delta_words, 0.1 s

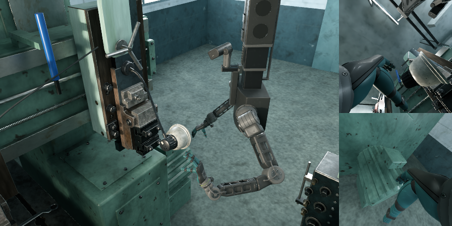R 221 1527 2115, 0 100 0, -100 0 7, 96, tips 15 -12 123, 21 106 124, 4 106 125, -13 107 122. L 47 1013 1178, -88 -20 42, -19 98 7, 96, tips 15 12 123, 21 -106 124, 4 -106 125, -13 -107 122. Base. Camera 2291, -2 51 86, 100 3 0

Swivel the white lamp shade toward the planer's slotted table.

R right 0 tipaway 0 L left 15 up 8 away 6 cw 4 tipleft 7m500500500 B500500500
